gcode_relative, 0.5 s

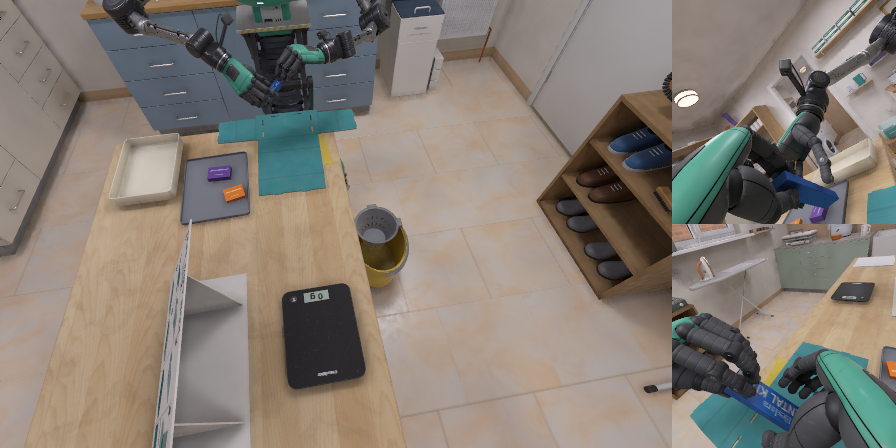R 468 -23 1051, -22 68 -70, 96 27 -4, 52, tips 15 14 125, 21 80 125, 4 81 125, -13 81 121, -28 82 109. L 455 18 1081, 27 -72 -64, -22 60 -77, 9, tips 15 -32 125, 21 -57 126, 4 -56 126, -12 -50 122, -27 -52 109. Base. Camera 1391 65 1657, -55 6 -83, 14 99 -2

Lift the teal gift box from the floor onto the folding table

T1 G91 G1 X-0.8 Y2.6 Z-2.9 A0.0 B0.0 C0.0 S48.1
T1 M100 (thumb) 0.1 3.9 0.0
T1 M100 (index) 0.0 -2.2 0.6
T1 M100 (middle) 0.0 -1.0 0.0
T1 M100 (ring) 0.2 -1.2 -0.2
T1 M100 (little) -0.3 -0.9 0.1
T2 G91 G1 X0.0 Y0.0 Z0.0 A0.0 B0.0 C0.0 S0.0
T2 M100 (thumb) 0.9 -0.4 -0.1
